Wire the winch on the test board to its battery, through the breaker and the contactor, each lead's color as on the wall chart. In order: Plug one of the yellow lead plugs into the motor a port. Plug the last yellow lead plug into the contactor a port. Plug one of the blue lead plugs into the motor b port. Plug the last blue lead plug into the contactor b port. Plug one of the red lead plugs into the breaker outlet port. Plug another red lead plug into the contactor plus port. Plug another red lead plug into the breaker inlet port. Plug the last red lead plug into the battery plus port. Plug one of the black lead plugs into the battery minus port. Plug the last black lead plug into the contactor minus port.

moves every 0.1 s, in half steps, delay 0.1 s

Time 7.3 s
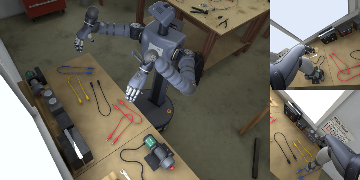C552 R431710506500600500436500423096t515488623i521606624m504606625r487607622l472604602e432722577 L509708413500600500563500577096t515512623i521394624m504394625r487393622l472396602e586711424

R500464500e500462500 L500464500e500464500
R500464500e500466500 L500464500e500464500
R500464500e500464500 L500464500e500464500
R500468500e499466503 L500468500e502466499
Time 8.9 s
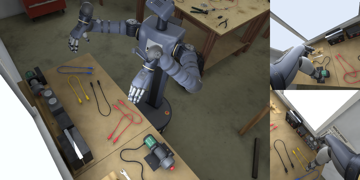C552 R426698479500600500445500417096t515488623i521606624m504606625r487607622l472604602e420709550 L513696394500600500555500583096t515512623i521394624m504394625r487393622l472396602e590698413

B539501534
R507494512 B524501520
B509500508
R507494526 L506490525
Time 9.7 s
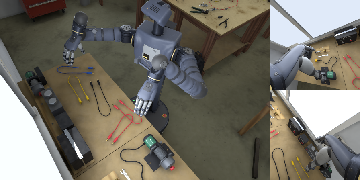C552 R425698463499600499450499413096t515488623i521606624m504606625r487607622l472604602e414709532 L518695383500600499550501587096t515512623i521394624m504394625r487393622l472396602e593697405

hold
hold
hold
hold
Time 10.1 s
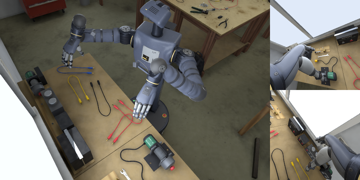C552 R425699460500600500450500413096t515488623i521606624m504606625r487607622l472604602e414709531 L517696381500600500549500587096t515512623i521394624m504394625r487393622l472396602e593698405

hold
Rr500497501
Ri501500500m501500500r500476499l501488505
Ri502500500m502500500r501442481l505457504
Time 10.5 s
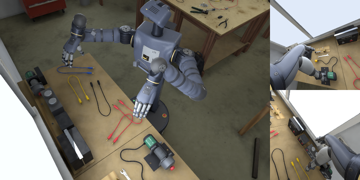C552 R424699460500600500450500413096t515488623i521606624m504606625r487604622l472604602e414709531 L517696381500600500549500587096t515512623i521394624m504394625r487393622l472396602e593698405

Ri502500500r502440455l507438480
Rr502463451l505451456
Rl503479458
Rr501499489
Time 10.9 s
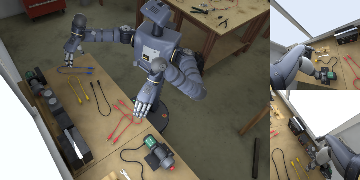C552 R425698461500600500450500413096t515488623i523606624m506606625r489540576l479538574e414709531 L517696381500600500549500587096t515512623i521394624m504394625r487393622l472396602e593698405

Rl500501492
R500502500t500505501i500491501m500494500r501501495
R498510501500502500500t500512501i500485501m500488500l500500497
R497522502t500512501i501486500m500488500e497502525 L500500500
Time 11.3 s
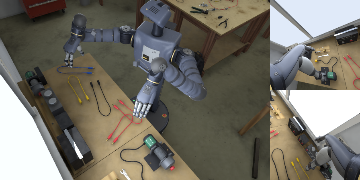C552 R425699460500600500450500413095t515491624i523600625m506603625r490540568l478539560e414709531 L517696381500600500549500587096t515512623i521394624m504394625r487393622l472396602e593698405

R494534501499504498500t500513500i501489500m500488500e496502538
R491548501499508498500t500512500i500488500m500488500e496506547
R489566502497510499500t500513500i500487500m500488500
R489576505496512498500t500513500i500488500m500488500
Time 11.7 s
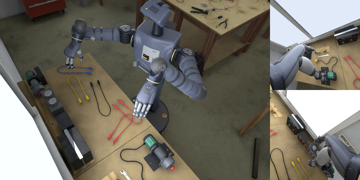C552 R423708460500600500446500416062t515507624i524582625m506586625r491541566l479539559e413709539 L517696381500600500549500587096t515512623i521394624m504394625r487393622l472396602e593697405

R487580506498512497500t500511500i500495500m501488500
R485584507498512497500t500508500i500496500m501495500
R484582505496512498500t500502500m500495500
R486582504496514498500t500499500i500499500m500499500
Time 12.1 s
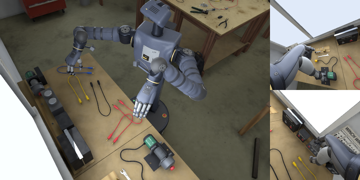C552 R420726461502600497439499421039t515520624i524574625m507575625r491541566l479539559e413716549 L517696381500600500549500587096t515512623i521394624m504394625r487393622l472396602e593698405

R487582506498514497500t500506499i500496499m500495499r499500499l500500499
R485584507498512497500t500501500i500499500m500499500r499500500l501500500
R487586506496512498500t500508499i500496500m500496499r500500499l500500499
R489586505496512498500t500499500i500502500m500501500r500500501l500500501
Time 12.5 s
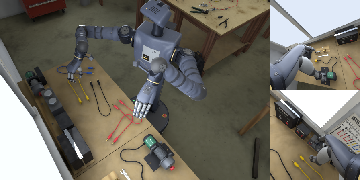C552 R417745463504600495431499428034t515522624i524571625m506571625r490540566l479539559e415720558 L517696381500600500549500587096t515512623i521394624m504394625r487393622l472396602e593698405

R487586501499514498500
R486584500499514498500
R487584499496512498500
R487584501496512498500
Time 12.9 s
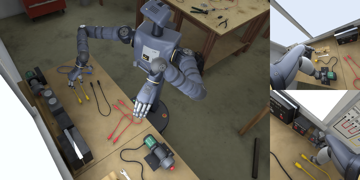C552 R414764463505600493424499435035t515522624i524573625m507572625r490540566l478539560e416723562 L517696381500600500549500587096t515512623i521394624m504394625r487393622l472396602e593698405

R486582504496514498500
R487582506496514498500
R491578508499512498500
R493570507499510498500
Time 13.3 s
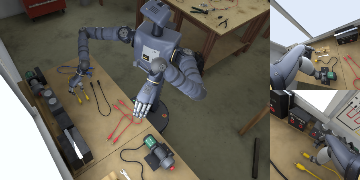C552 R411783463507599490418500443035t515522624i524573625m507572625r490540566l478539560e417727563 L517696381500600500549500587096t515512623i521394624m504394625r487393622l472396602e593698405

R493558504497508499500
R494544501497506499500
R496530500500504500500
R497520502
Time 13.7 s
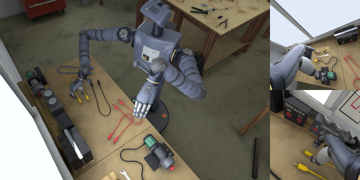C552 R410795464507599488415500447035t515522624i524573625m507572625r490540566l478539560e417731563 L517696381500600500549500587096t515512623i521394624m504394625r487393622l472396602e593698405

R498508501500502500500
hold
hold
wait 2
R500508500
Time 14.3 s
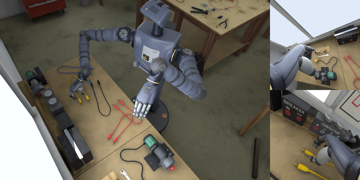C552 R409796464507599488414500448035t515522624i524573625m507572625r490540566l478539560e418732562 L517696381500600500549500587096t515512623i521394624m504394625r487393622l472396602e593698405

R499518498
R499528498501500502500
R499536498504500502500
R500538500
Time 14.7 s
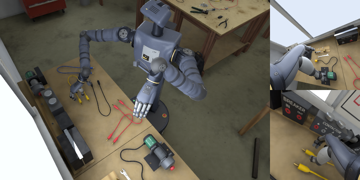C552 R409800464507599489414500448035t515522624i524573625m507572625r490540566l478539560e418734561 L517696381500600500549500587096t515512623i521394624m504394625r487393622l472396602e593698405

R500536500501500502500
R500526500501500502500
R500514500
R500506500501500502500
